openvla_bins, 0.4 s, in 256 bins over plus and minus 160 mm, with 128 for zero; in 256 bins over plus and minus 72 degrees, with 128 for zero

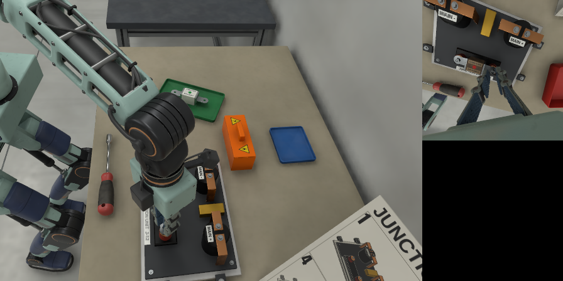R -88 158 624, -9 63 77, 67 61 -42, 16. Camera 674, 9 -63 -77

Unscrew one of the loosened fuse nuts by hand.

128 128 128 120 179 191 30
